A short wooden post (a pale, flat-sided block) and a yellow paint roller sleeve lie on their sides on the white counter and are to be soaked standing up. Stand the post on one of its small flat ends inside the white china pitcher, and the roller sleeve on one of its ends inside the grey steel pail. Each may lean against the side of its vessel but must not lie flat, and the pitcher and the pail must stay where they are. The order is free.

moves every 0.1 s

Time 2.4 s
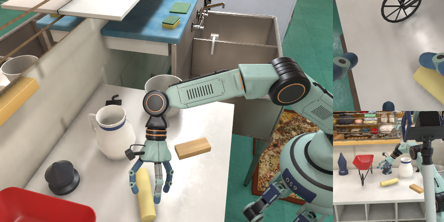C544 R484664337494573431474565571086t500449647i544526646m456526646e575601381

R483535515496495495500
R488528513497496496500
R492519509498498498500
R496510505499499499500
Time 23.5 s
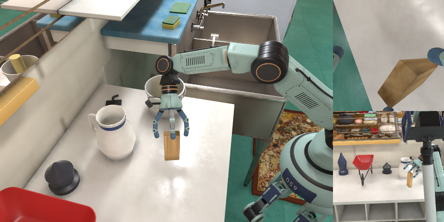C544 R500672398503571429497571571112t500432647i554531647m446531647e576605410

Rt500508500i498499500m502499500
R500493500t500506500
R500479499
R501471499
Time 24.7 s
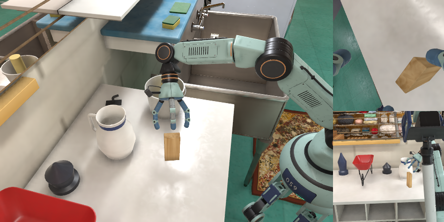C544 R501659397503571429497571571104t500440647i552530647m448530647e578601409

Rt500509503i496498502m504498502
Rt500533507i484493506m511494506
Rt500557502i471487509m527484509
Rt500571488i465484505m534480505
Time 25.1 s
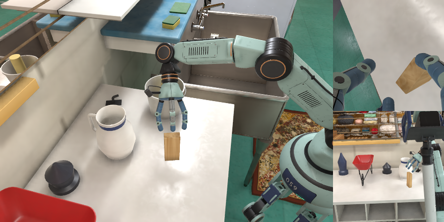C544 R501659397503571429497571571051t500484653i535523655m462521655e578601409

Rt500561477i477490503m523486503
Rt500537479i489495500
Rt500516489i495498500m504497500
Rt500505496i494497499m506496499
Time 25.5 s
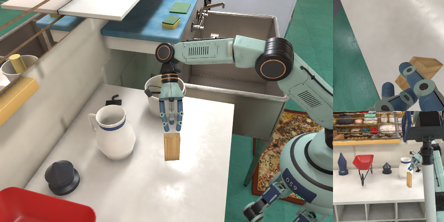C544 R501659397503571429497571571035t500532631i517515656m480510656e578601409

hold
Rt500496503m497502500
Rt500490507m492505500
Rt500489507
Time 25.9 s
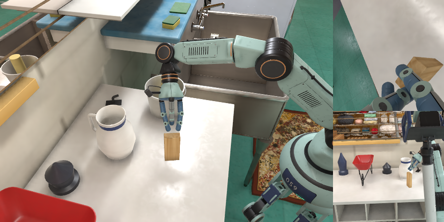C544 R501659397503571429497571571030t500527635i513513655m479511655e578601409

Rt500492503m486509501
Rt500491503m480512501
Rt500490503m480512501
Rt500490503m480512499
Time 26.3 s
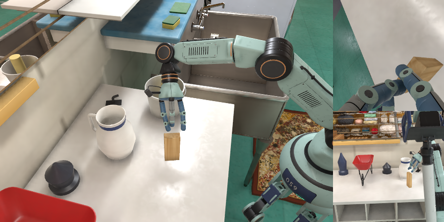C544 R501659397503571429497571571038t500515639i513512655m458524657e578601409

Rt500489503m482510497
Rt500488504m487508497
Rt500485505m488507496
Rt500483506m488507495
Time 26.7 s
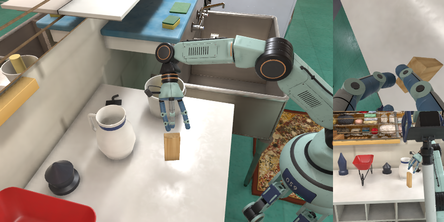C544 R501659397503571429497571571042t500499644i513512655m441534653e578601409

Rt500482506m488507495
Rt500481505m486508493
R500500500500500501500t500481504m486508492
R501500501503503504500t500480502m486508492
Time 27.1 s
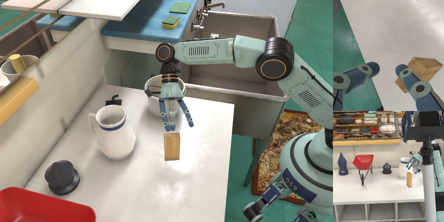C544 R501659397502571430497570571070t500475651i513512655m425543645e578601409

R502500502507507507500t500480501m486508490
R504500502509509510500t500480500m487508490
R504501502510509511500t500478499m489506491
R503501502511510511500t500479497m488507489
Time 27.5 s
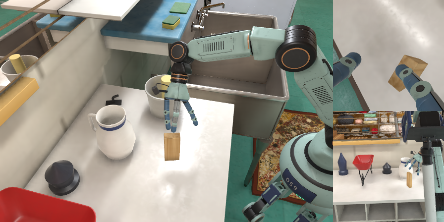C544 R501660399483579441497559580100t500448651i513512655m409552634e588590404

R503501502512511511500t500479496m491505491
R504501502512511512500t500485496
R504501501511511512500
R503501501511511512500t500497499
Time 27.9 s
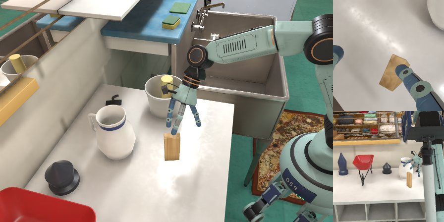C544 R502661400460582460503545589117t500430647i513512655m402556627e601579396

R503501502512511512500t500501500
R503501502512511511500t500501500
R502501502511511511500
R501502501510510510500
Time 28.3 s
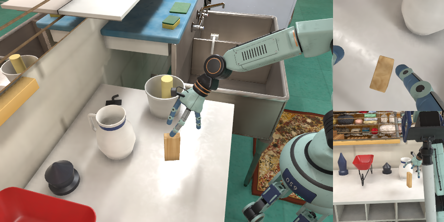C544 R503661401442579482511530595117t500431647i513512655m402556627e612573389

R501502501509509509500
R502501501507507508500
R502501501505504505500
R501501501503502502500
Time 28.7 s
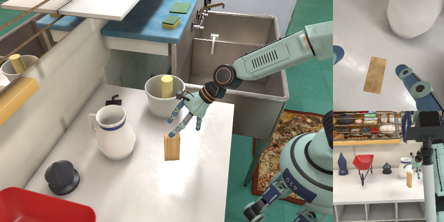C544 R503662402434575494517522596117t500431647i513512655m402556626e617571386

R500501500501501501500
hold
hold
R500508498
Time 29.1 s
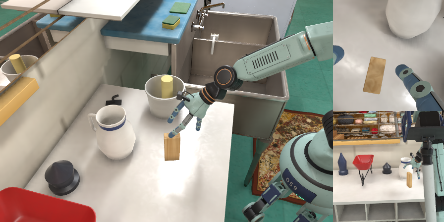C544 R503662402433574495518522596117t500431647i513512655m402556626e617571386

R500517495
R500521495
R501520496
R501516496
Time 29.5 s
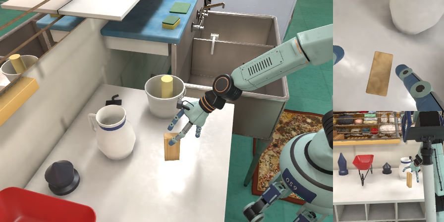C544 R503671400433574495518522596117t500431647i513512655m402556626e614572386

R501512496
R500508497
R500504498
R500502499
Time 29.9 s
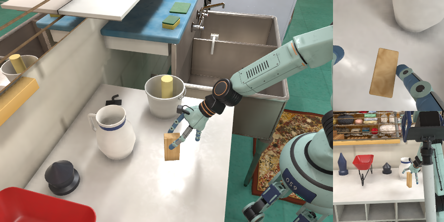C544 R503674399433574495518522596117t500431647i513512655m402556626e612573386

hold
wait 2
Rt500511502
hold
Rt500510502
